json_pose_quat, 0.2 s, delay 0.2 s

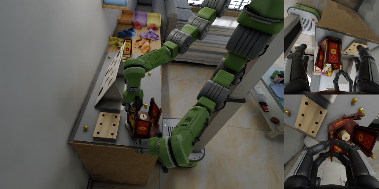R 486 269 1022, -1 0 -100, -87 -50 1, 0, tips 19 -5 145, 18 7 146, -18 6 146, -18 -7 145. L 383 436 1005, 11 -48 -87, 97 23 0, 126, tips 18 74 147, 18 -74 147, -18 -74 147, -18 74 147. Base. Camera 475 736 1645, -4 -68 -74, -100 -3 8
{"right": {"position": [0.486, 0.269, 1.022], "rotation": [0.004, 0.865, -0.502, -0.003], "gripper": 0.000, "thumb": [0.019, -0.005, 0.145], "index": [0.018, 0.007, 0.146], "middle": [-0.018, 0.006, 0.146], "ring": [-0.018, -0.007, 0.145]}, "left": {"position": [0.383, 0.436, 1.005], "rotation": [0.201, 0.599, 0.759, -0.161], "gripper": 0.126, "thumb": [0.018, 0.074, 0.147], "index": [0.018, -0.074, 0.147], "middle": [-0.018, -0.074, 0.147], "ring": [-0.018, 0.074, 0.147]}, "base": [0.000, 0.000, 0.000]}

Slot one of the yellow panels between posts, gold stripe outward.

{"right": {"position": [0.486, 0.269, 1.011], "thumb": [0.019, 0.025, 0.124], "index": [0.018, -0.035, 0.112], "middle": [-0.018, -0.036, 0.112], "ring": [-0.018, 0.034, 0.112]}}
